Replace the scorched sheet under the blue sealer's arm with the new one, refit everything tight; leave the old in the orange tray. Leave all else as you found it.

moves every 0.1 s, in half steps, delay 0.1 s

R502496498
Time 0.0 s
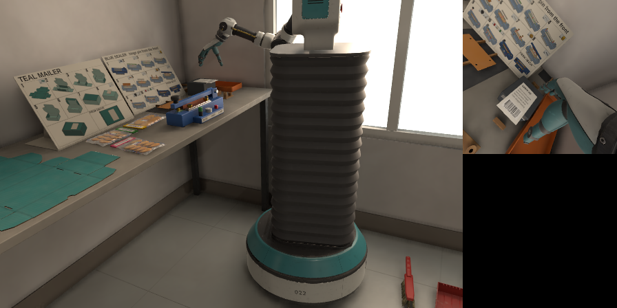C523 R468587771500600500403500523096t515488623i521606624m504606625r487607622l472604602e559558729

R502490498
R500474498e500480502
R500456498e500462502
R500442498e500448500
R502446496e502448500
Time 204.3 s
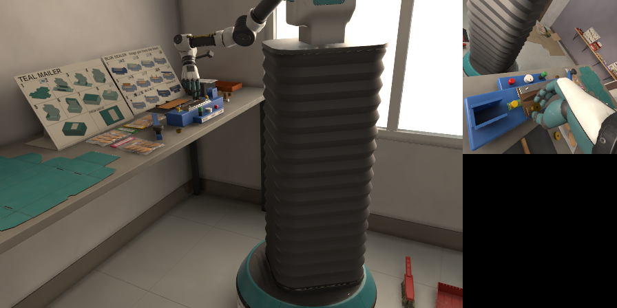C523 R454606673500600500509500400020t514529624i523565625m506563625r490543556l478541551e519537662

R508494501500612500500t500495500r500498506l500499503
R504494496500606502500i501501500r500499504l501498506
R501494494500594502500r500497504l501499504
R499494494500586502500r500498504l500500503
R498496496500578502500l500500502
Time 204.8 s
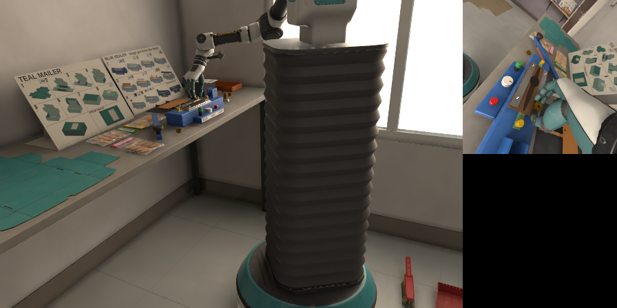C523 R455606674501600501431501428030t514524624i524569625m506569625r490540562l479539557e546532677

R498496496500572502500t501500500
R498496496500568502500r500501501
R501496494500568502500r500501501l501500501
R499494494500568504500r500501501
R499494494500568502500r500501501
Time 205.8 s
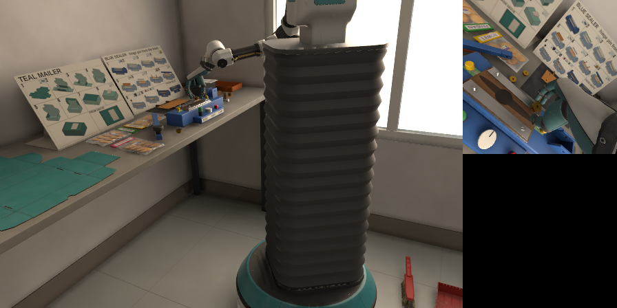C523 R455606674500600499410501544030t515524624i524570625m506569625r490540566l479539559e558548664

R498496498502614500500
R498498496502614498500
R498498496500614498500
R498498496500614498500t500504500i500495500m501496500
R500498498500614498500
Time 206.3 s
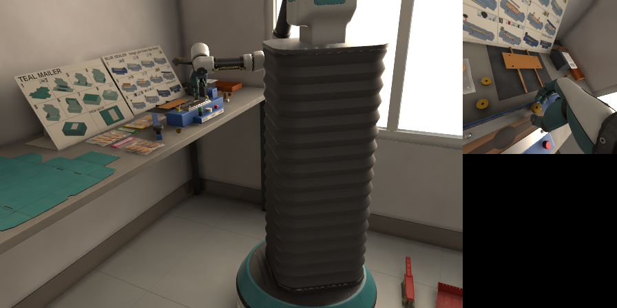C523 R455606674499600499497501600030t515524624i524569625m506569625r490540566l479539559e534560638

R500496496500580498500t500504500m500496500
R500494498500500498500t500504500i500496500m500496500
R502496498500428498500
R506496501500394498500i499499500m500499500
R506496499500386500500t501513496i499494498m500495497r500500498l500500498
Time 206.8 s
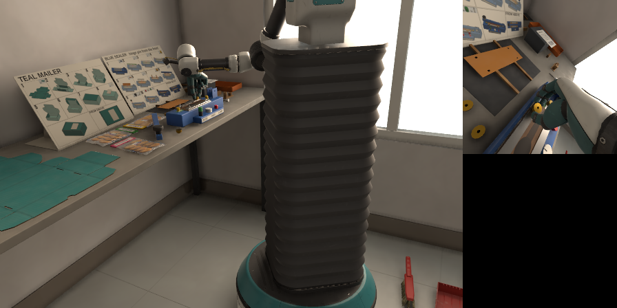C523 R455606673500600499508501600019t516529624i524563625m506563625r490540566l479539559e536560638

R502496498500384502500t502522492i498490496m499491495r500500497
R500496498500384502500t502523491i498488496m499490496l500500497
R500496498500384502500t501522492i498487496r500500497
R500494498500386500500r500500497l501500498
R500496498500390500500r500500497l501501498
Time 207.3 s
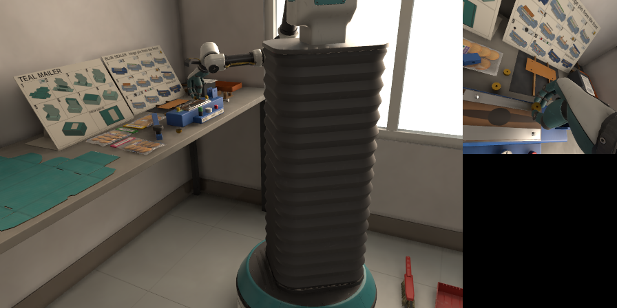C523 R455606674501600500422500562013t517533623i524563625m505559623r490540562l479540556e557551660

R500496498498398502500t499517494i498488496m500493497r500500497l501501498
R500496496498412502500t499514495i498491497m501495498r500500497l500500498
R500496496498424502500t499511497i499492498m501496499l500500498
R500496496500430500500t499508498i499494498m501497499r500501498l500500498
R500496498500432500500t500507498l500501498
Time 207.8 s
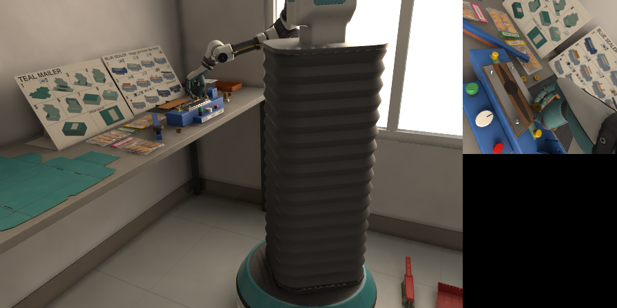C523 R455606674500600500401500489014t515533623i524563625m506561624r491540559l479540553e556535676

R500496496500432500500t500505498i498495498m500497499r499501498
R502496498498432498500t501505499m500498500r499501499
R502496498498428498500m500497499l500501499
R502496498498422500500t501509498i499492498m500495498r500502499
R502496496500418500500t501512496i499490497m500494497
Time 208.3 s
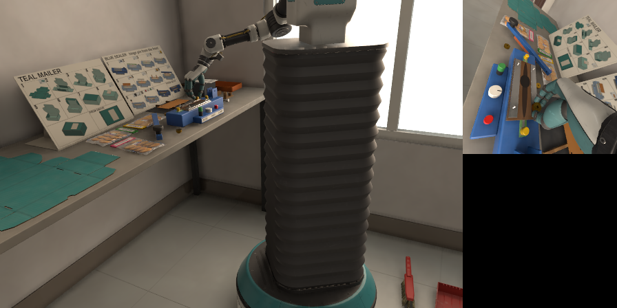C523 R455606674500600501424501435015t515532624i523563625m506561625r490541557l478542551e545532677

R502496498500408500500t500508497i499492498m500495498
R502498498500396500500t500505499i499495499m500497499
R502498498500390500500t500502500i499498500m500498500
R502498496502392498500t500499500i500501500m500501500
R504496496500414498500t500498500i500502500m500503500
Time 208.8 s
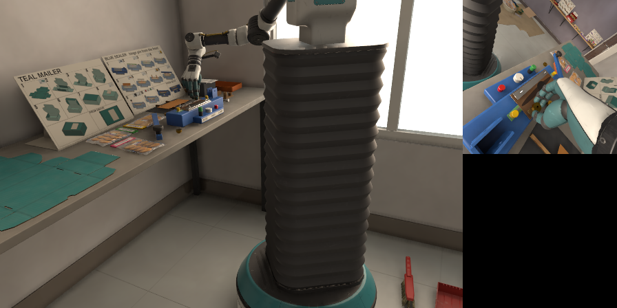C523 R455606674499600500498500400015t515532624i524563626m506561624r490543556l478542551e517537661

R504496496500454498500
hold
R506494499
hold
hold
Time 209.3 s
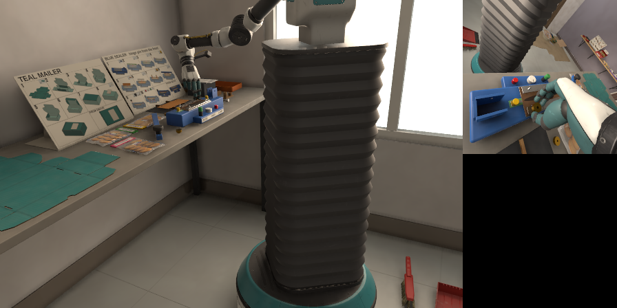C523 R455606673500600499527499404020t515529624i524565625m506564624r490543556l478542551e510536657

R502498500502540500500t500497500i500504500m500504501r500499501l500500501
R502498500502580500500t500495500r500498504l500498504
R506496501500604500500m501504501l500499503
R506494499500610500500r500499507l501498505
R504494496498606502500i500501500l500500503
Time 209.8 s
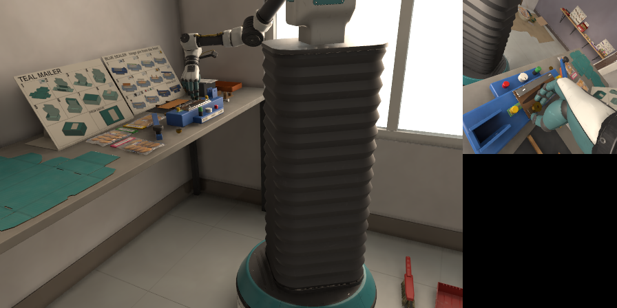C523 R455606674501600501475501403028t515525624i524569625m506568625r490541560l478541554e532537670

R501494494498594502500m500501500l500500503
R501496494500588502500r500500502l500500502
R498496496500580502500r500500502
R500496496500572504500
R500496496500566502500l500500501
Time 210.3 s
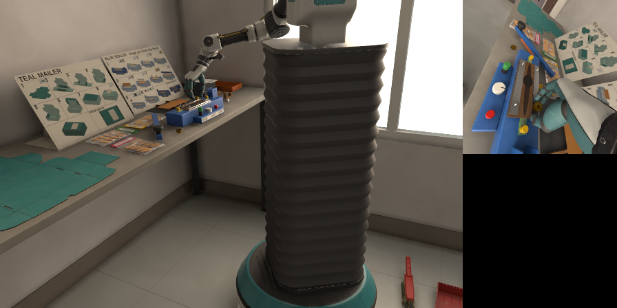C523 R455606674501600501415501448030t515524624i524569625m506569625r490540565l478540558e551531678

R501498494500566502500
R498496496500568502500
R498496496500570502500l501499501
R498498496500576500500
R500498498502588500500
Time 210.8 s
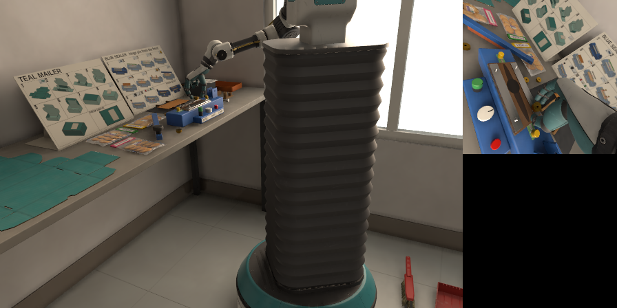C523 R455605673500600499400500504030t515524624i524569625m506569625r490540566l479539559e558540672

R498498498502598500500
R498498498502606500500
R498498498500612500500
R498498496502614498500
R500498496502614498500
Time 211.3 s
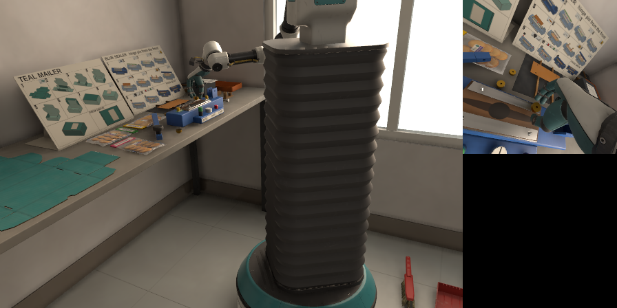C523 R455605674499600499439500580030t515524624i524569625m506569625r490540566l479539560e550557649

R498498496500616498500
R500498498500616498500t500504500i500495500m500496500
R500498498500614498500
R500498496500588496500t500504500i500495500m500495500
R500496496500510496500t500504500i500496500m500496500
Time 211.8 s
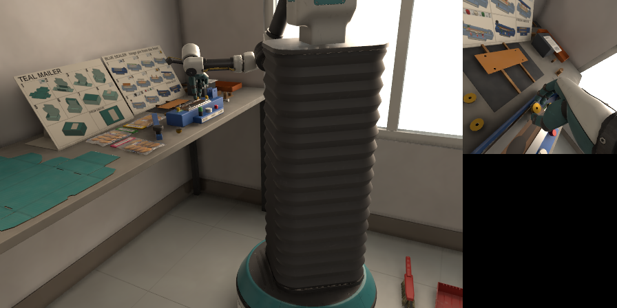C523 R455606674499600500523500597024t515527624i524566626m506566625r490540566l479539560e530559636

R502496496500436498500t501507499i499496499m500497499l500500499
R506498499500396500500t502522493i498489496m499489495r500500497l500500498
R506496499500386500500t503531487i498484494m499485493l501500497
R502496500500384500500t501521492i499489496m500491496r500500497
R502496500500384500500t499520493i498489496r500500497l501501497
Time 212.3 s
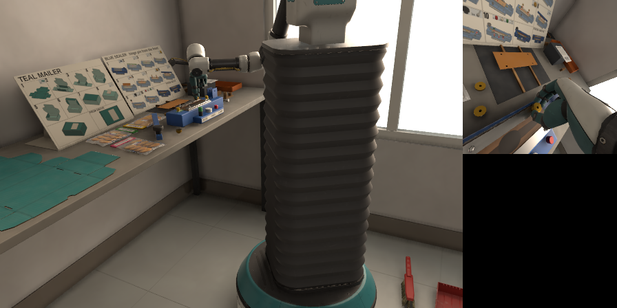C523 R455606673500600500472500596013t518533623i524561625m505560624r490540563l479539557e545559644

R500496500500384500500t498518494i498490497m500493498r500500497
R500496498500386500500t498516494i498491497m500494498r500500497l500500498
R502496498500390500500t497514495i499493498m500496498r500500497l500500498
R502496498498396500500t497510497i499494499m500497499l500500498
R502496498498410502500t497508498i499495499m500497499r500501497l500501498
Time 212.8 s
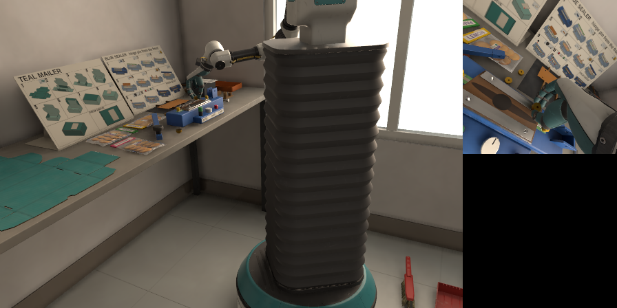C523 R455606673501600501405500531014t517533623i524562625m506561624r490540559l479540554e558543668

R500496498498422502500t498507498i498494498l500501498
R500496500500430500500t498506498
R500498500500432500500t499504499i499496499m500497499r499501499l500501499
R502498500500432500500
R502496500500432500500t499508498i499494499m500496499r499501499
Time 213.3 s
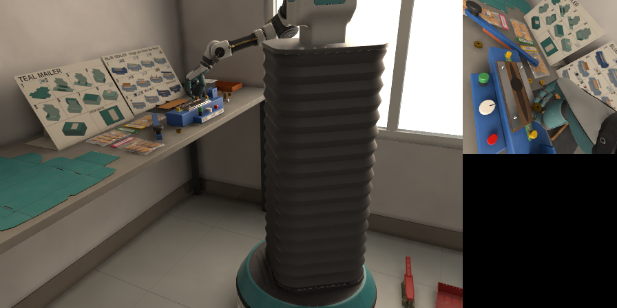C523 R455606673500600501404500473015t515532624i524562625m506562625r490541557l479541552e555534677

R502496500500430498500i499494498m500496498r500501499
R500498498498424498500t499507498
R500498498498418500500t499505498i499495498r500501499
R502496498498410500500m501497499
R502498500500398500500t499507498i499494498m500496499
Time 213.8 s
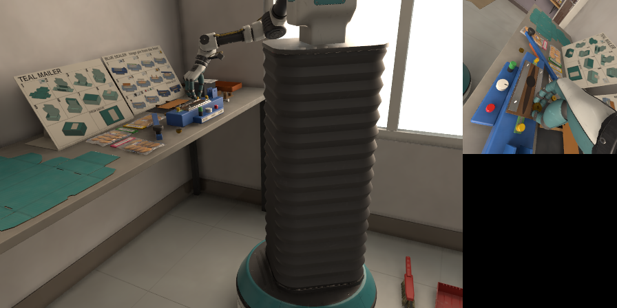C523 R455606674500600501443501418014t515532623i524562625m506562624r490543556l478541551e538535673

R500498498500390498500t500504499i499497499m500497499
R502496498500390498500t500500501i500499500m500499500
R502496496498422498500t500497501i500502500m500501500
R502496496500496498500t500495500i500504500m500504500
R504496498500564498500t500494500i500506500m500506500r500499502l500499502
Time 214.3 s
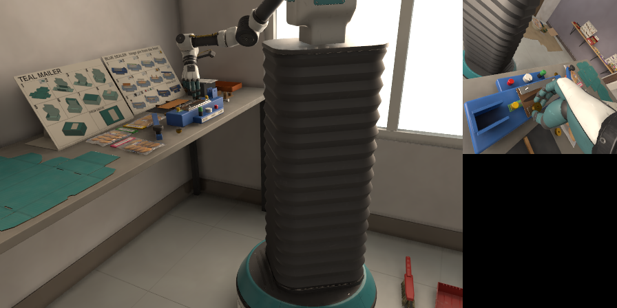C523 R454606673500600500516500401017t515531624i524564625m506563625r490543556l478541551e515537660

R508494501500602500500t500494500i499506500r500497503l501497503
R506492497500610502500r500498506l500498505
R503492492498602502500i500501500r500499504l500499503
R499492492498592502500m500501500l500500502
R499494494498584502500r500500502l501500502
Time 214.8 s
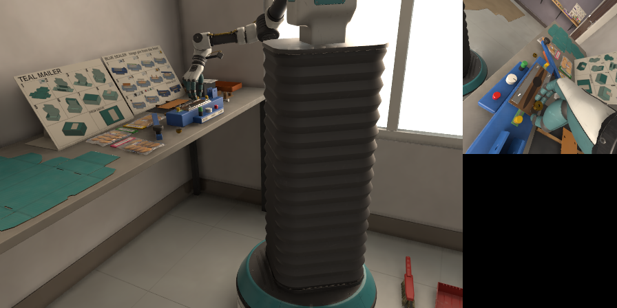C523 R456606674501600501439501420030t515524624i524570625m506569625r490540561l478539556e543533676

R499496494500576502500r500500502
R498496496500572502500r500500502
R498496496500568502500r500500502l500500502
R499496494500568502500r500500502
R499496494500568502500r500500502
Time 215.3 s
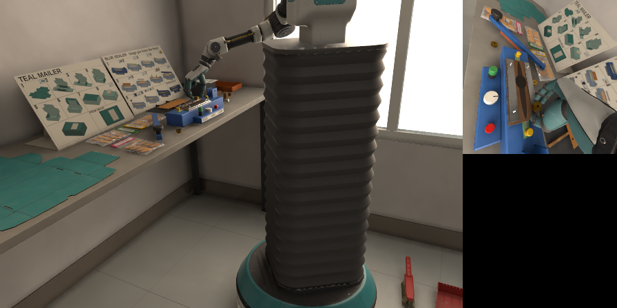C523 R455606674501600500404501472030t515524624i524570625m506569625r490540564l479539558e555534677

R498496496500570502500l500500501
R500498496500578502500r500500501
R498498498502592500500
R498498498502604500500
R498496498502610500500
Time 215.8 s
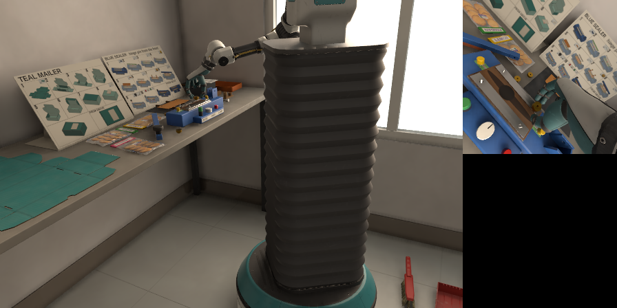C523 R455605674500600499408500539030t515524624i524570625m506569625r490540566l478539560e558548663

R498498496502612500500
R498498496500614498500
R498498496500616498500
R498498496500616498500
R498498496500616498500t500504500i500495500m501496500
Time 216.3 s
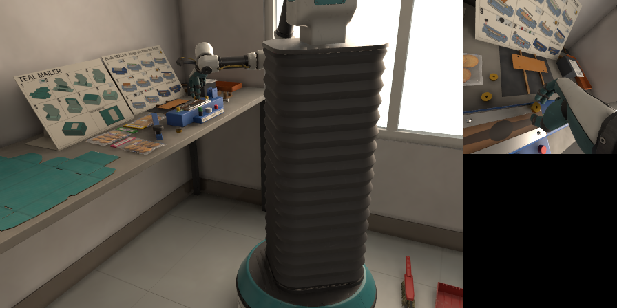C523 R455605674499600499480500598030t515524624i524570625m506570625r490540566l478539560e539560640

R500498496500614498500
R500496496500590496500t500504500
R500496496500548496500t501510498i499495499m500496499r500500499l501500499
R502496498500516498500t500501500i499500500m500499500r500500501l501500500
R504496498t501509498i499495499m499496499r500500499l500500499
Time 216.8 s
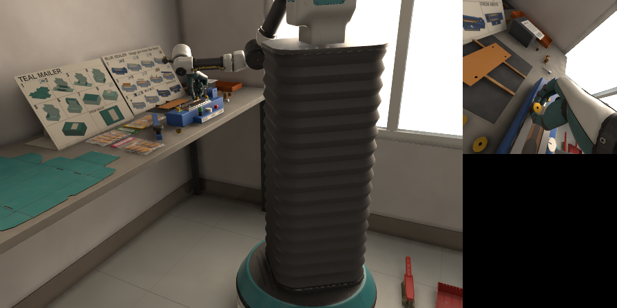C523 R455606673500600500548500588020t515529624i524564625m507565625r490540566l478539559e522557633

Rt501511497i499495499m499496499r500500497l500500497
R502496498500492500500t501515496i499493498m499494498l501500497
R502496500500456500500t502525490i499488496m500490496r500500497
R502496500500416500500t502528488i498486495m500489495r500500497l501501498
R504496500500392500500t502527489i498486495m500488495l500500498
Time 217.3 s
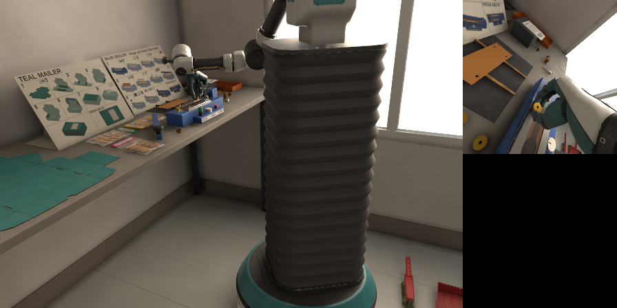C523 R455606673500600500532500595014t516532623i523561625m506561624r490540562l479539556e529559635

R502496500500386500500t502525490m500489496r500500497l500500498
R502496500500386500500t501522491i498488496m500491496r500500497l500500498
R502498500500386500500t501519493i499491497m500493497l500501498
R502498500500386502500t500515495i499493498m499495498r500501498l500501498
R502496498500386502500t500512496i499494498m500496499r500501498
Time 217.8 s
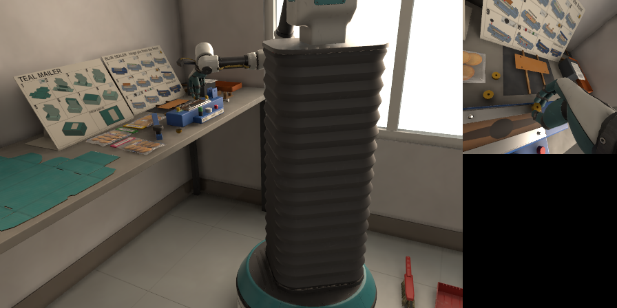C523 R455606674501600500440500580014t516532624i524561625m506561624r490540558l479540553e553555653

R500496498500388500500t499510497i499495499m500497499l500501499
R500498498498394500500t499508498i499495499m500498499r499501499l500501499
R500498498498406500500t499509498i499494499m500497499
R500498498498420502500t499510497i499493498m500496498r500501499l500501499
R500498498500430502500r500502499
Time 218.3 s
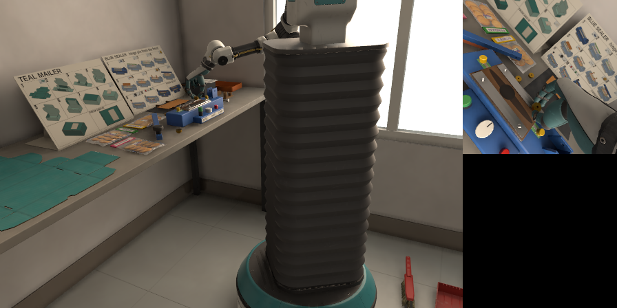C523 R455605674501600500400500505015t516532624i524562625m506562624r490542557l478541551e557538673

R502498498500432500500t500509497i499494498m500496499
R502498498500432498500
R502498498498432498500
R500498498498430500500t501510497i498493498m500495498
R502498498498424500500t502511497m500494498
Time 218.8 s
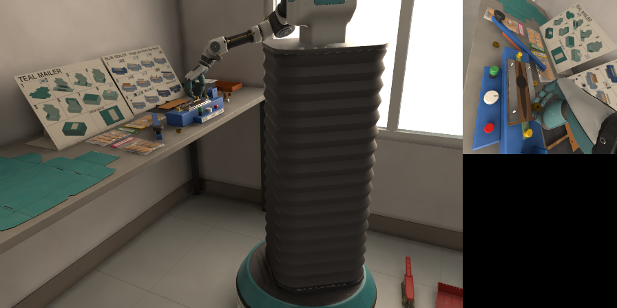C523 R455606674500600501414501449014t515533623i524562625m506562625r490543556l478542551e549531678

R502498498500418500500
R502498498500410498500
R500498498500398498500
R502498498500392498500t500506499i499495499m500497499
R502498496500392498500t500501500i500499500m500499500
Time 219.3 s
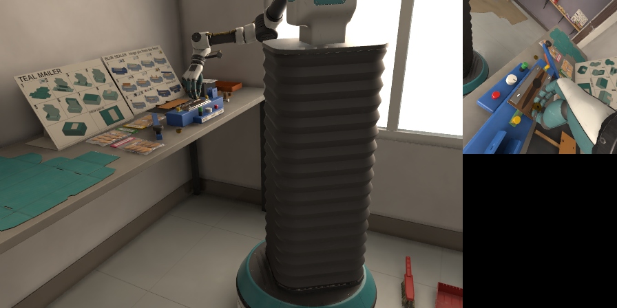C523 R455605674499600501474500403014t516533624i524562625m506562625r490543556l478542551e526537667

R502498496500418498500t500499500i500501500m500501500
R504498496500490498500t500497500i500503500m500503500
R504498498502560498500t499495500i500507500m500506500r500499501l500500501
R506496501502600500500t498494500r500498503l500498504
R504492498500610502500t499495500l500499503
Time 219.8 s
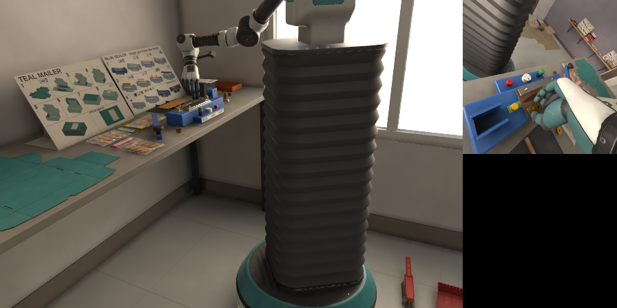C523 R455606674501600501490501401024t516528624i524567626m506567625r490543556l478542551e526538667

R502492496500604502500r500498506l501498505
R501494494500594502500r500500504l501500503
R499496494500586502500r500500503l500500503
R496496496500578502500m500501500r500500502l500500502
R496496496498572502500r500500502
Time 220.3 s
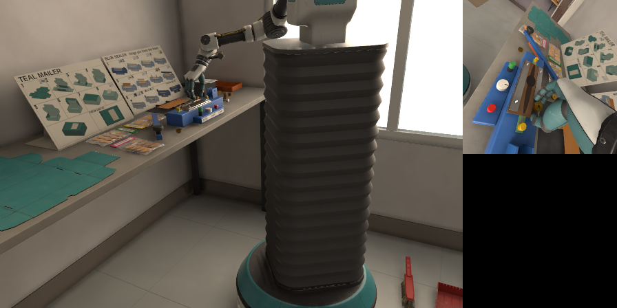C523 R456606674501600501425502434030t515524624i524570626m506569625r490541562l478540557e546532677

R498496496500568502500r500500502l501500502
R500496496500568502500r500500502
R498496496500568504500l501500501
R498496496500570502500l500499501
R500496496502576500500r500500501
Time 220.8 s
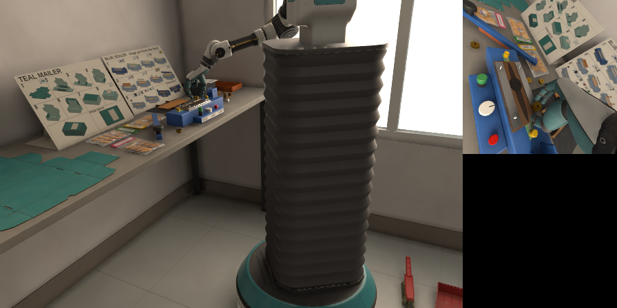C523 R455606674500600499400500494030t515524624i524570626m506570625r490541565l479540559e557537674

R498496496502590500500
R498498496502602500500
R498498496502610500500
R498498498502614500500
R498496498502614500500
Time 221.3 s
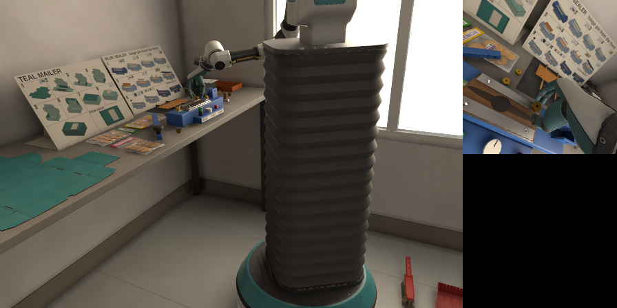C523 R455606674500600499428501569030t515524624i524570626m506570625r490541566l478539560e553555653

R498498496502614498500
R498498496500614498500
R498498496500614498500t500504500i500495499m500496500
R498496498500616498500
R500496496502576498500i500494500m500496501
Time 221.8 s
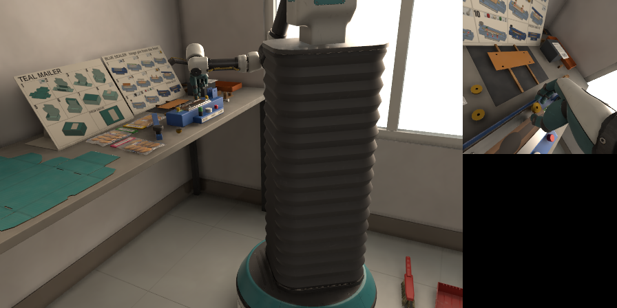C523 R455606674499600499518501598027t515526624i524567625m506568625r490541566l478539560e529559635

R500494496502492498500t500503500m500496500
R502498498500422498500t500503500i500497500m501496500
R504496500500390498500t500503500
R504496498500386500500t500506499i499496499m500497499r500500499
R502496498500384500500t501518494i499491497m499492496r500500497l501500497
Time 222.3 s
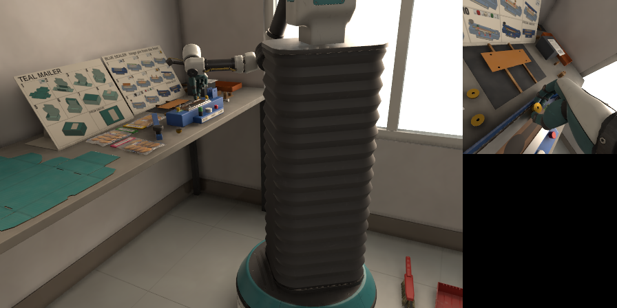C523 R455606674500600500487500599018t516529624i524562625m507562625r490541566l478539560e542560641

R500496498500384500500t502527489i498486495m499488494
R498496496500384500500t502522492i498487496m500492496r500500497
R498496496498386502500t502519494m500493498r500500497l501501497
R498494496498390502500t502517495m500494498
R501494494498398500500t501513496i499490497m500495499r500500497
